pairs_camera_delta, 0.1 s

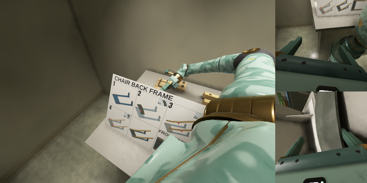R 156 6 612, -72 69 8, 26 15 95, 110. L -371 261 226, 53 0 85, 69 59 -42, 110. Base. Head -40 46. Camera 516, 0 -70 -72

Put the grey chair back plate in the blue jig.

R: position x=-2 y=-8 z=-15 rotation rx=+0.0 ry=-0.1 rz=+0.0 grip=-8 | L: position x=+1 y=+0 z=-1 rotation rx=+0.1 ry=+0.0 rz=+0.0 | base forward=+0 left=+0 turn_left=+0.0 | head pan=+0.2 tilt=+0.0
